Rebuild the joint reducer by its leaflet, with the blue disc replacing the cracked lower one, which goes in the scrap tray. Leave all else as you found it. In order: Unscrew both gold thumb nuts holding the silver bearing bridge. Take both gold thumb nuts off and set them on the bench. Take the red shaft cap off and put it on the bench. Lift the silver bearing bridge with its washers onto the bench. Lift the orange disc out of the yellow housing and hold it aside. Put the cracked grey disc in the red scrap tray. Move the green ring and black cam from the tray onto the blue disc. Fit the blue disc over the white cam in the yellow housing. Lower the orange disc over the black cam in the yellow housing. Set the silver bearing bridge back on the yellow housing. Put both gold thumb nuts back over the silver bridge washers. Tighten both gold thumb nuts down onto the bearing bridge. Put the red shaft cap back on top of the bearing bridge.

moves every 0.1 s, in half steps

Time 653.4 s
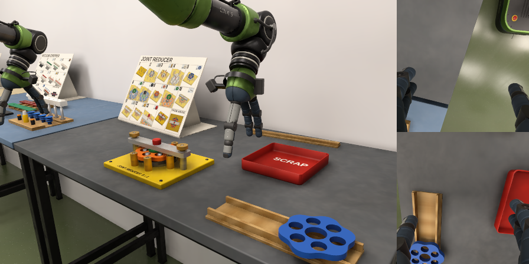C517 R521560420500600500549500587126t500425646i512574647m488574647e477475373 L358560506500600500451500413126t500575645i512426647m488426647e350476441

R499498497t500501500i500499500m500499500 L499498497t500499500i500501500m500501500
R510488524512512491500t500509500i500491500m500491500 L512492511511514497500t500491500i500509500m500509500
R524474567534532476500t500512500i500488500m500488500 L530482536526536494500t500488500i500512500m500512500
R507472585540566474500t500511500i500489500m500489500 L552482530529566493500t500489500i500511500m500511500
R466482573532602488500t500510499i500490499m500490499 L569490495519590499500t500489500i500511500m500511500
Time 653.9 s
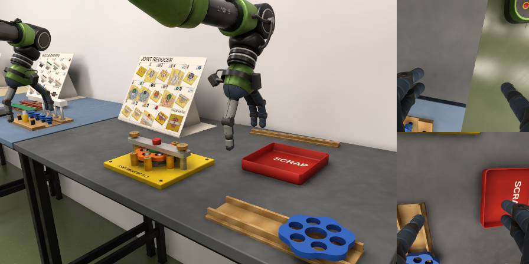C517 R524557430512598513565482574107t500438646i512561647m488561647e474477371 L364558511504599510433510426107t500563646i512439647m488439647e351479437

R421496550518630508500t500511500i500489500m500489500 L582500457504608505500t500489500i500511500m500511500
R392508533511644522500t500511500i500489500m500489500 L588506430497620510500t500489500i500511500m500511500
R376514524503646527500t500512500i500488500m500488500 L589506419492626509500t500489500i500511500m500511500
R368516515499644527500t500511500i500489500m500489500 L588506417492628509500t500489500i500511500m500511500
R362512512495640525500t500511500i500489500m500489500 L586504420492628509500t500489500i500511500m500511500
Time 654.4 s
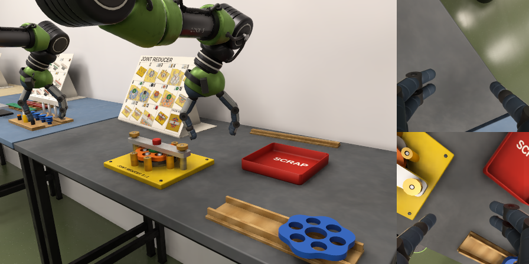C517 R504559437512599506599489488073t500454646i512544647m488544647e464487364 L381560498505600504400506499074t500546646i512455647m488455647e357489421

R364508513493638521500t500511500i500488500m500488500 L586504425494628506500t500489500i500511500m500511500
R368504522496638516500t500512500i500488500m500488500 L588502430495630504500t500488500i500512500m500512500
R378502530497640510500t500512500i500488500m500488500 L591500437496630502500t500488500i500512500m500512500
R385500536497638505500t500505499i500496499m500496499 L594498440497632501500t500498500i500501500m500501500
R394500541498636503500t500517495i500487497m500487497 L594498443497634498500t500488497i500509498m500509498
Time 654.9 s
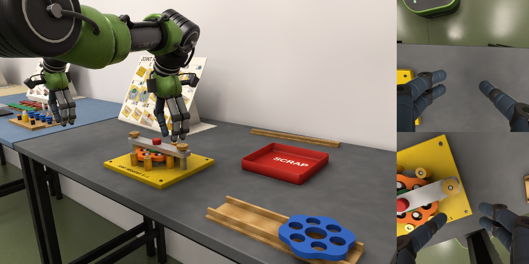C517 R482560441505600494557493418044t500469646i512530647m488530647e449496353 L398560486503600497430504571047t500532646i512469647m488469647e357495405

R408498540501620503500t500505499i500497499m500497499 L596500444497634498500t500495500i500505500m500505500
R427498535502596501500t500515496i500488498m500488498 L597498447497634498500t500488497i500510498m500510498
R449496524503566499500t500497502i500501501m500501501 L593498449498630499500t500479492i500518495m500518495
R472498514503538499500t500495502i500502501m500502501 L589498452499624497500t500502500i500500501m500500501
L579498457499606497500t500508503i500495502m500495502
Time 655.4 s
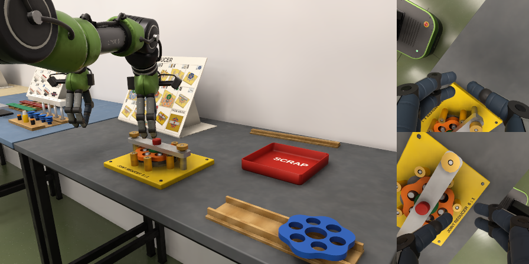C517 R468560447500600493497493400032t500475645i512524646m488524646e442497351 L418560475497600493520507598021t500518642i512480645m488480645e356498398

Ri500503501m500503501 L563498466499586497500t500513505
L542498478499558497500
L523498488
hold
hold
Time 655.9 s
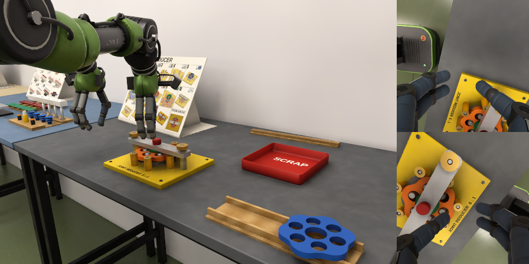C517 R468560447500600493495493400036t500473645i512526647m488526647e441498351 L425560471496600494550507586036t500527646i512474647m488474647e357497398

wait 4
R498498496 L498498496
hold
hold
L498498496
R499498497
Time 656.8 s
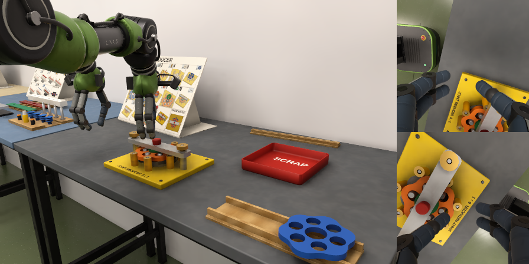C517 R467560447500600493495493400036t500473645i512526647m488526647e441498350 L425560471497600494550507586036t500527646i512474647m488474647e357498398

hold
hold
B501501498
B508507488
B519517470
B530526454
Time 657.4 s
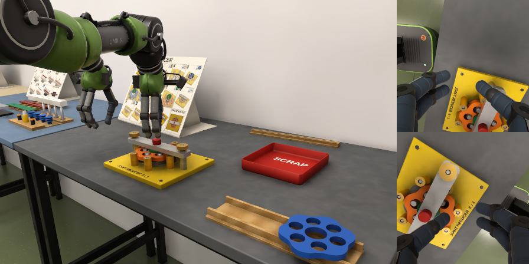C517 R473559446499600494489494401036t500473645i512526647m488526647e441498353 L432559473496600495555506583036t500527646i512474647m488474647e359498403

B535530445
B535529446
B529524456
B517515473
hold
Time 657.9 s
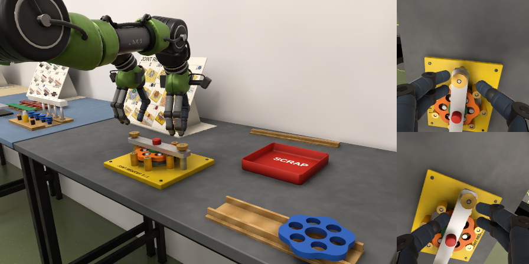C517 R486561453498600492474492404036t500473645i512526647m488526647e440498361 L450561485495600494567508574036t500527646i512474647m488474647e367498425

hold
hold
hold
hold
hold
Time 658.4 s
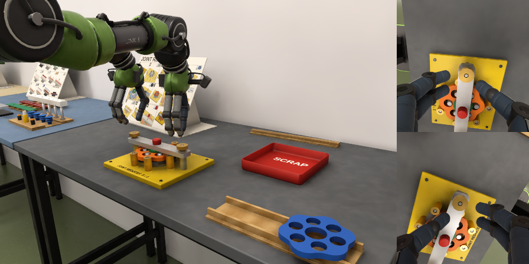C517 R486560449498600493474493404036t500473645i512526647m488526647e440498361 L449560482495600495567507574036t500527646i512474647m488474647e368498425

hold
hold
hold
hold
hold
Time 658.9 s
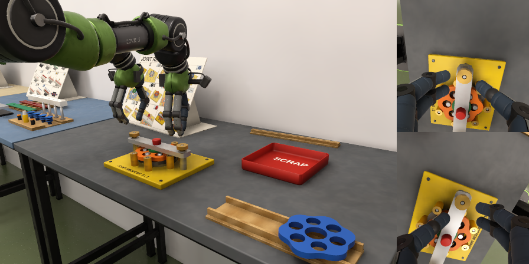C517 R486560450498600493474493404036t500473645i512526647m488526647e440498361 L449560482495600495567507574036t500527646i512474647m488474647e367498425

hold
hold
R504512500 L503512499
R507524495500502500500 L505524496500502500500
R508534493 L506536494
